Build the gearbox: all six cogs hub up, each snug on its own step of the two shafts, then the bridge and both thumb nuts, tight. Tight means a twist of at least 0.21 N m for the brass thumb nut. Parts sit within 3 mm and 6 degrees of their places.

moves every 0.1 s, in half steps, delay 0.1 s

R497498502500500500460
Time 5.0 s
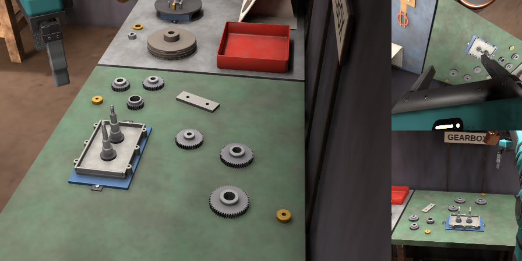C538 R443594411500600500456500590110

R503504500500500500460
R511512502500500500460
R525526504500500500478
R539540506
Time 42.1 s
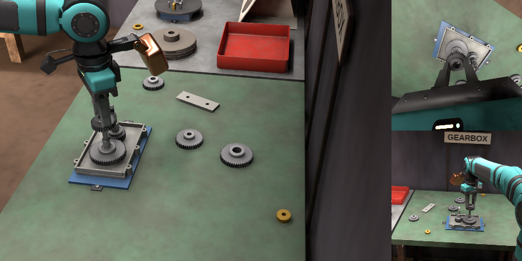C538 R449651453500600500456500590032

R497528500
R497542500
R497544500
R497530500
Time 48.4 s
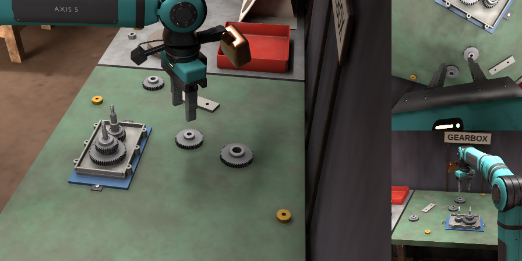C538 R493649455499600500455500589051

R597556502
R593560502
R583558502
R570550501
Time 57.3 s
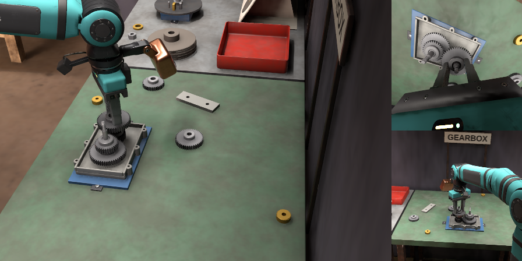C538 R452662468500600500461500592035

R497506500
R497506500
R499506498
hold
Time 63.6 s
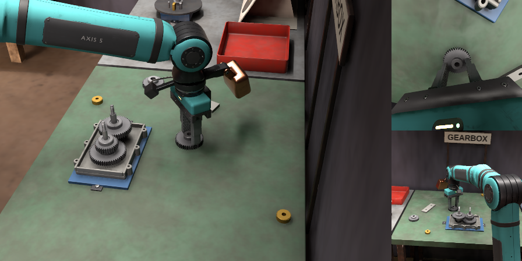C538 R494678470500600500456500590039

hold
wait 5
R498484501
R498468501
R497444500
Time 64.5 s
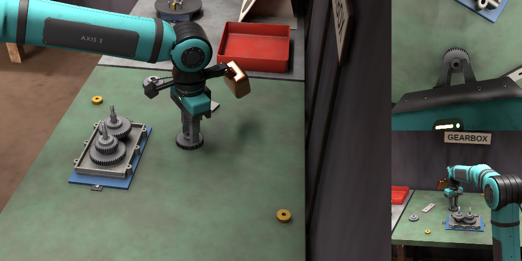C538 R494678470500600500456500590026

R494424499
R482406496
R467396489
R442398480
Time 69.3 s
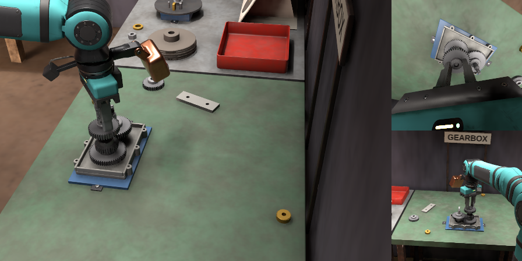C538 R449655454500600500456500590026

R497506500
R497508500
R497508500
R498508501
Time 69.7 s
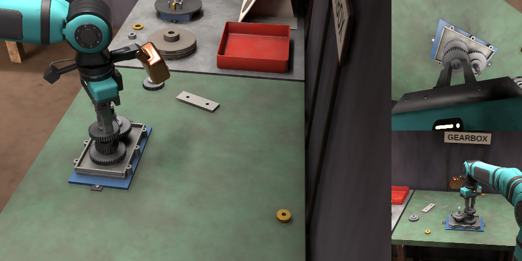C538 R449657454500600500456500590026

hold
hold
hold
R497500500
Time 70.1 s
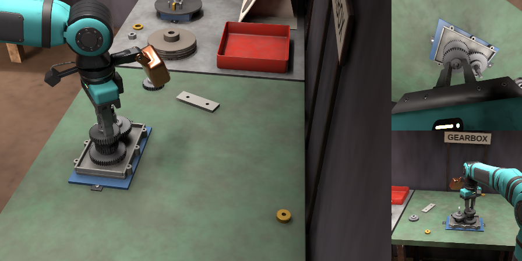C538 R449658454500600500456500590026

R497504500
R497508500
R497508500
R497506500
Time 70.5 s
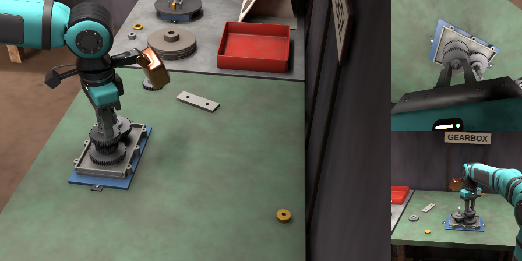C538 R449660454500600500456500590026

R497504500
R498504501
hold
hold
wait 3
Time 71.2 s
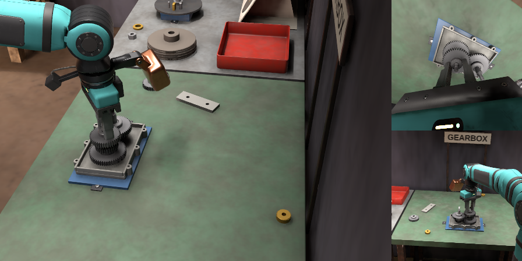C538 R449661454500600500456500590026

hold
R500500500
R498500501500500500520
R498498501
hold
R497498500
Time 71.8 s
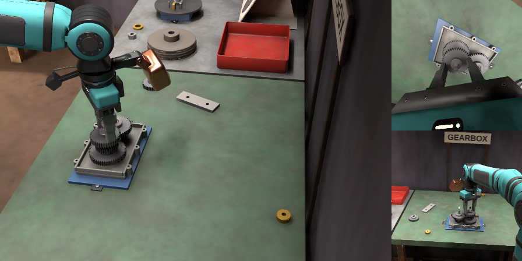C538 R450661454500600500456500590046

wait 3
R497486500
R499472498
R497450500
R501434504
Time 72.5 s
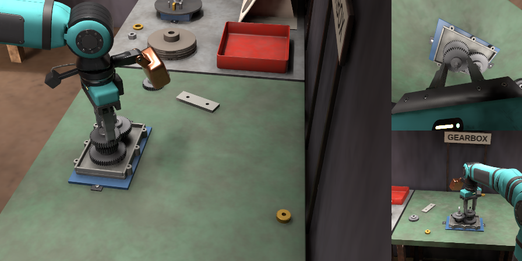C538 R449659454500600500456500590046

R503428525
R509432550
R517454579
R525476600
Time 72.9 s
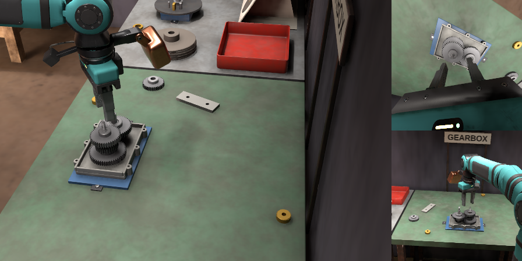C538 R451648458500600500456500590046

R528494611
R528500615
R527502616
R527504616
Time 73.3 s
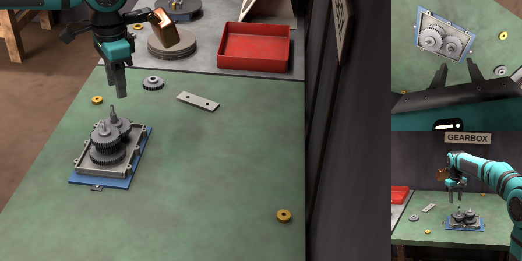C538 R455647475500600499456500590046

R525502617
R525504617
R524512616
R526524612
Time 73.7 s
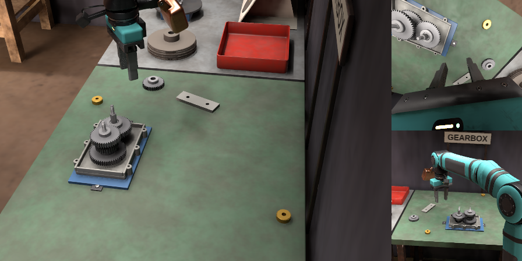C538 R460647494500600499456500590046

R525538607
R524548606
R522556602
R520558599
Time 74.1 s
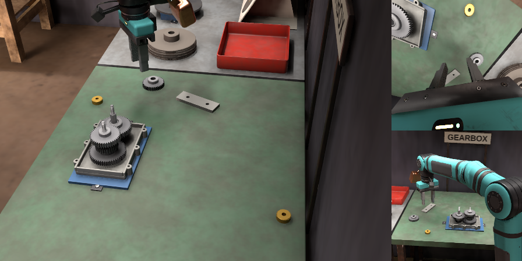C538 R464654512500600499456500590046

R520552589
R517544579
R513534562
R508526546
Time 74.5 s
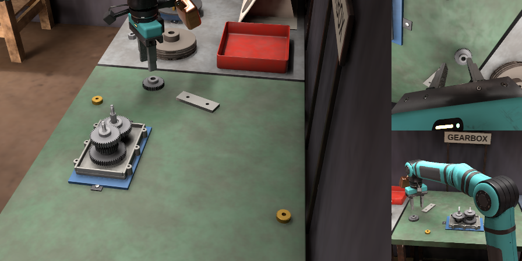C538 R468662527500600499456500590046

R504514526
hold
hold
hold
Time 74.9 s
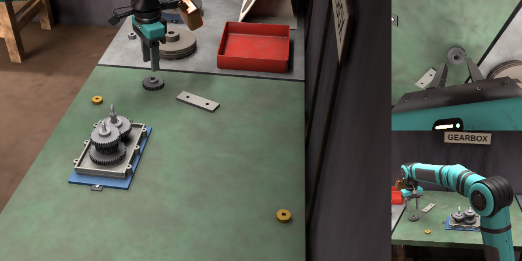C538 R468665531500600500456500590046

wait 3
R499496496
hold
hold
R499498498
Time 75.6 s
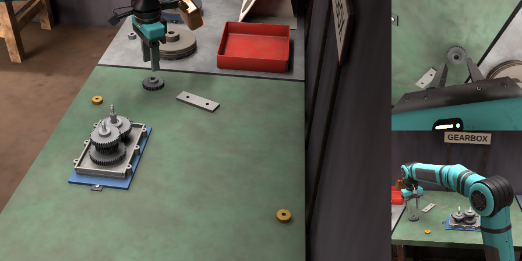C538 R469665531500600500456500590046

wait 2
R499506498500500500496
R499516498
R499530498
R500540497
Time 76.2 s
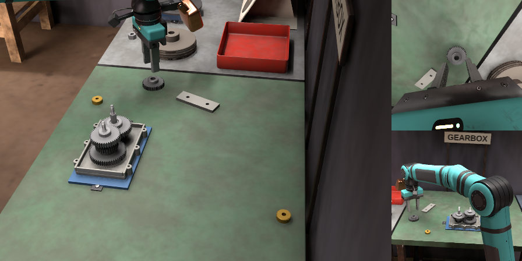C538 R469667531500600500456500590042

R500546497
R502546499
R502540499
R500532497
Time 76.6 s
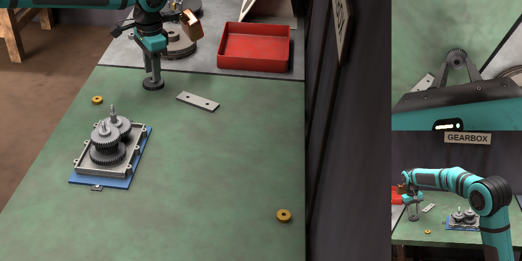C538 R469674531500600500456500590042

R500518497
R499508498
hold
hold
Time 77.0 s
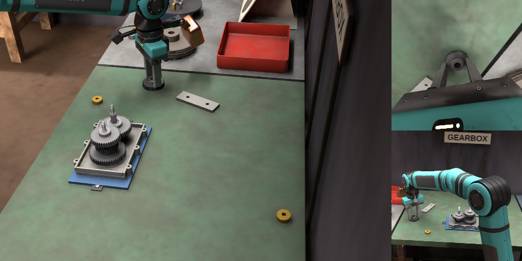C538 R469678531500600500456500590042

R499498498500500500460
R499498498500500500460
R499498498500500500470
hold
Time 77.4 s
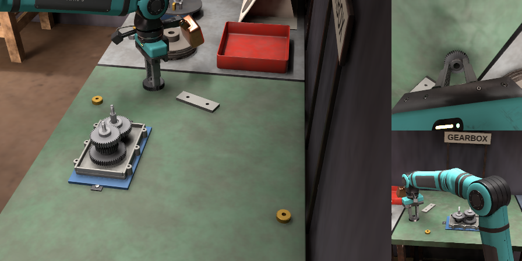C538 R469678531500600500456500590029

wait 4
R499486498
R499472498
R499450498
R498430497
R496410488
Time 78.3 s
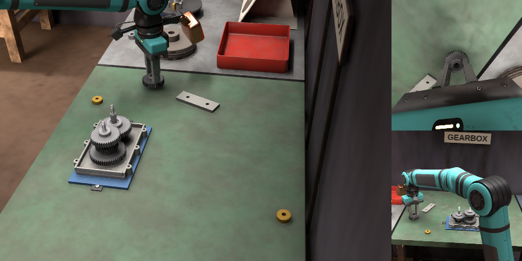C538 R469674531500600500456500590029

R490402473
R483406446
R476420421500502500500
R471432405
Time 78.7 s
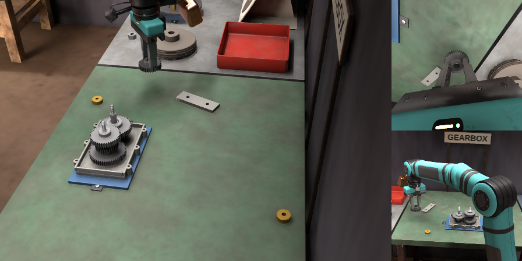C538 R468659526500600500456500590029

R469436399500502500500
R468440397500502500500
R467444396500504500500
R467456393
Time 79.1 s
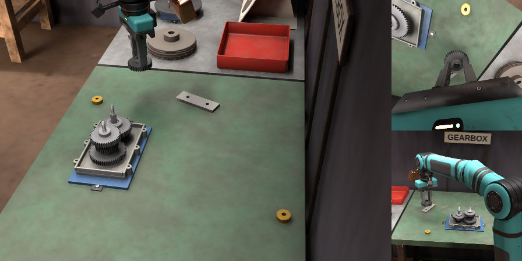C538 R463650510500600500457499590029

R468470390
R469484385499502498500
R468490383499502498500
R466494381499504498500
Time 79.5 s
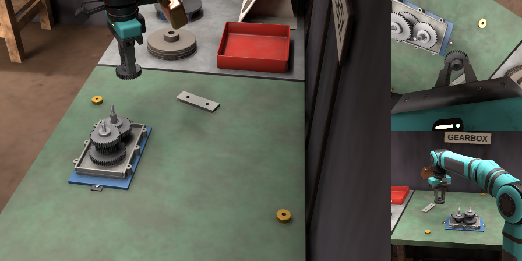C538 R458645492500600501458499591029

R467494386
R471496395
R476502411
R481512440
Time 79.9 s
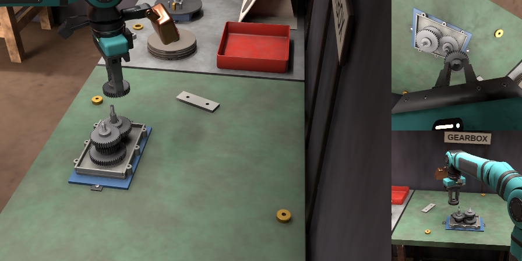C538 R453645474500600501460500592029

R488522467498500501500
R492518486
hold
hold
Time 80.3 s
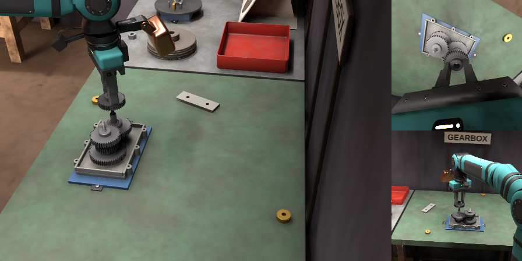C538 R452648468500600500460500592029

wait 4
R498496501
hold
hold
R498500501
R498504501
R498512501
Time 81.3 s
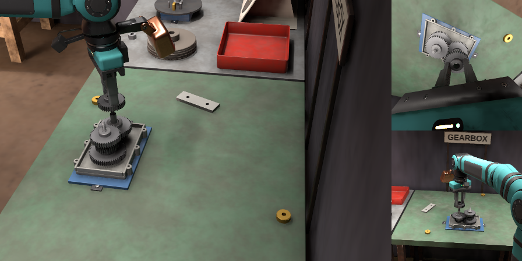C538 R452649468500600500460500592029

R497516500
R497518500
R497518500
R497516500
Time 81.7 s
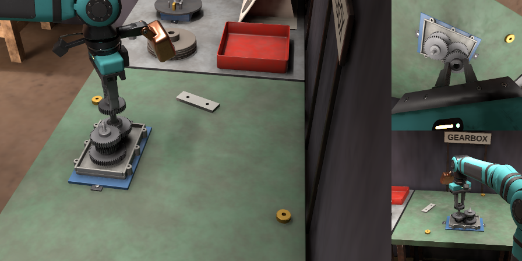C538 R452651468500600500460500592029

R497512500
R497506500
hold
hold
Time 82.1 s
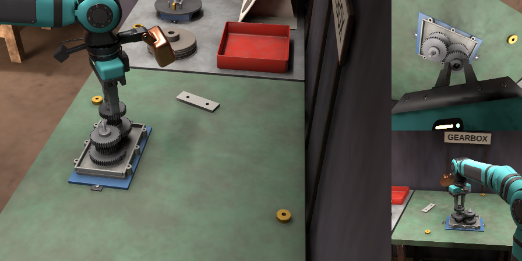C538 R452654468500600500460500592029

R498496501
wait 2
R498498501500502500500
R498500501
R498504501
R500506500
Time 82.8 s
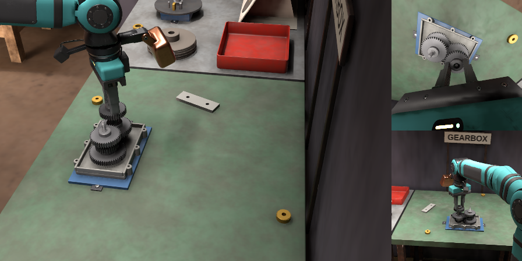C538 R452655468500600500460500592029

R499506498
R499510498
R499514498
R499518498
R498522501
R498524501
R498526501
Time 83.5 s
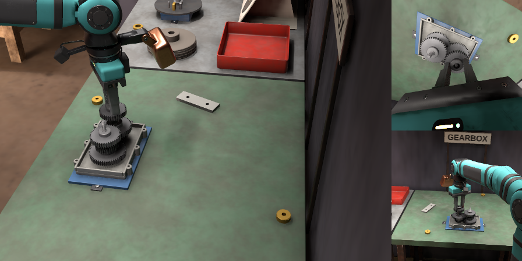C538 R452655468500600500461500592029

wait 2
R499518498
R499510498
R499502498
R499496498
R499494498
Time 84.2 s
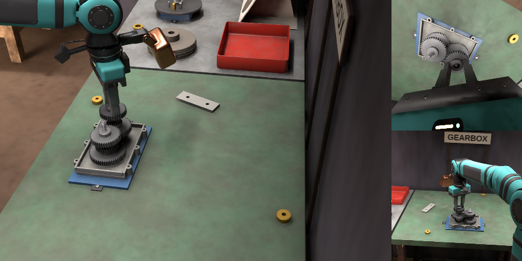C538 R452655468499600500461500592029

hold
hold
hold
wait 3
R497496500
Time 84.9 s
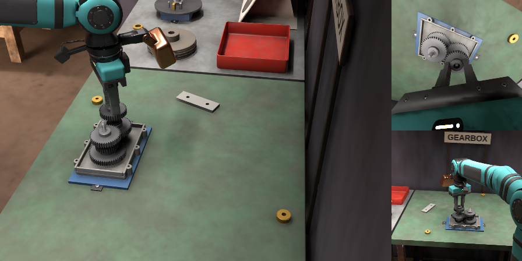C538 R452655468500600500461500592029

R494496499
hold
hold
R497498500
R499500498
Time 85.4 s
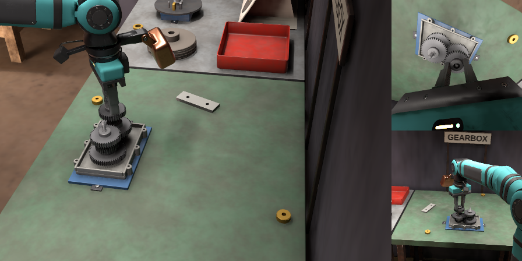C538 R451655468500600500461500592029

hold
R499500498
R497500500
R497500500
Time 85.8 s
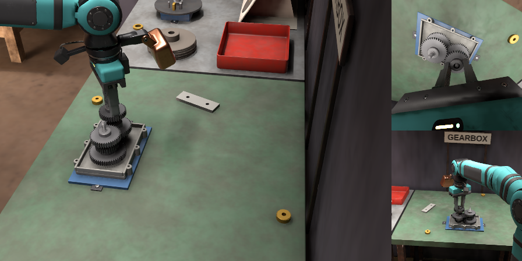C538 R452655468500600500461500592029

hold
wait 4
R498500501
R498502501
R498504501
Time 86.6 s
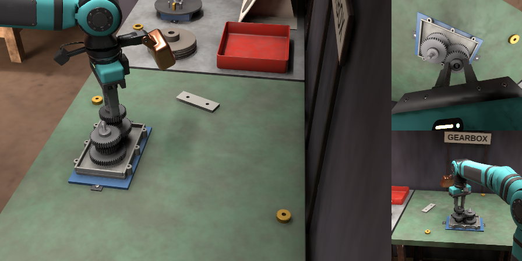C538 R451656468500600500461500592029

R500504500
R499504498
R497506500
R497506500
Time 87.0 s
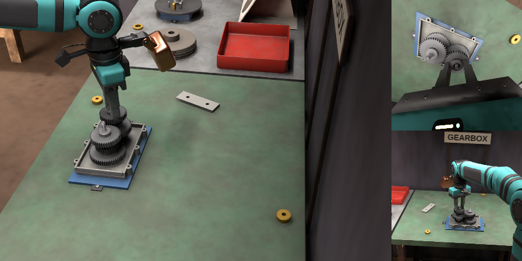C538 R452657468500600500461500592029

R497506500
hold
hold
hold
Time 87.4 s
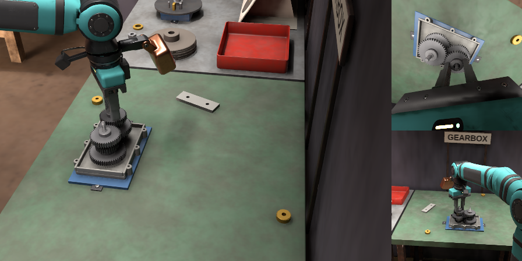C538 R451659468500600500461500592029

hold
R498500501
R498504501
R498508501
R497508500
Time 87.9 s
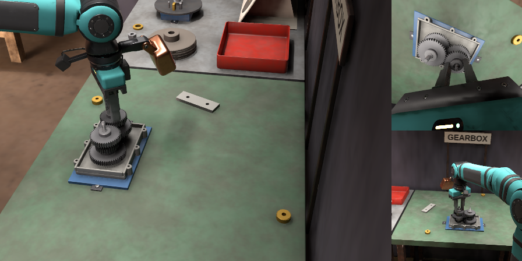C538 R452660468500600500461500592029

R497508500
R499506498
hold
R499504498
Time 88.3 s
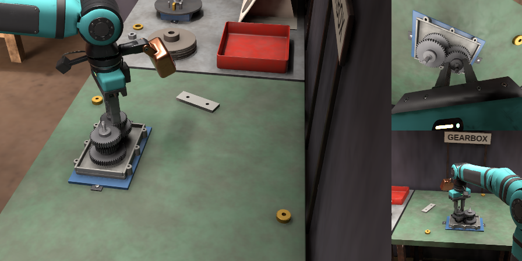C538 R452661468500600500461500592029

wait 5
R497500500
R497500500500500500523
R497498500
hold
hold
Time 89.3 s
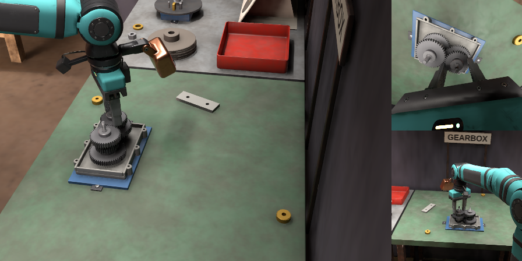C538 R452661468500600500461500592052

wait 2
R498492501
R498486501
R498474501
R499464498500498500500
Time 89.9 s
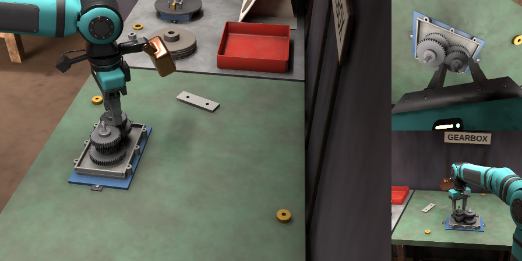C538 R452660468500600500461500592052

R499454498500486500500
R500446500500470500500
R504444505500458500500
R510444510500454500500
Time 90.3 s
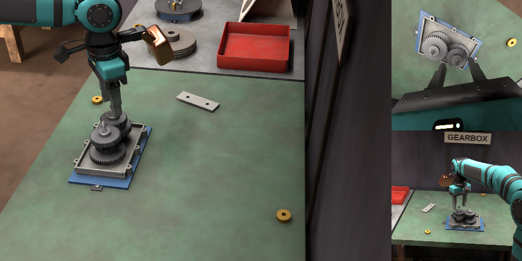C538 R452653468500600500452500588052

R521458519500452500500
R533472528500452500500
R540486535500450500500
R542496538500450500500
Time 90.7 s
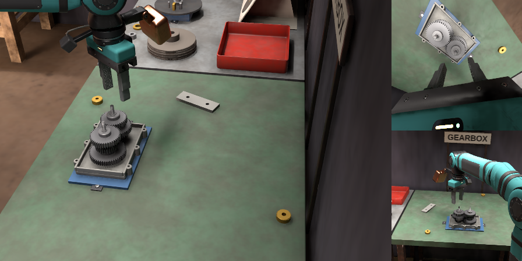C538 R455646471500600500430500572052

R542498538502450499500
R541502540500452500500
R541500540500452500500
R542502541500452500500
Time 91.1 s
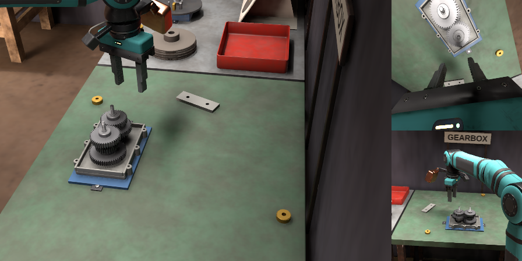C538 R462646477500600500415500553052

R544502540502452499500
R544502540502450499500
R545502539500450500500
R545502539500450500500
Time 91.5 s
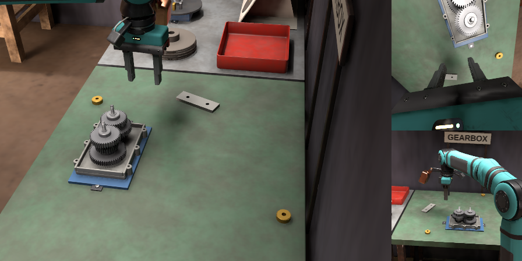C538 R470647484500600500403500524052

R544504537500452500500
R543506536500452500500
R541510537500452500500
R541518537500452500500
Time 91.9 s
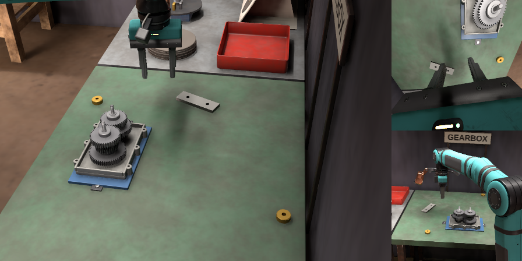C538 R477648490500600500400500496052

R538526536500452500500
R536532533500450500500
R534534530500450500500
R534534527502450499500
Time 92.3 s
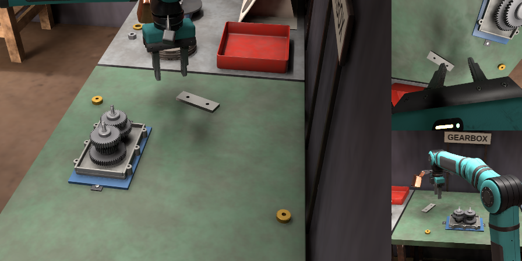C538 R484653496500600499405500469052

R533536528502452499500
R534536530500452500500
R534536530500452500500
R534536530500450500500
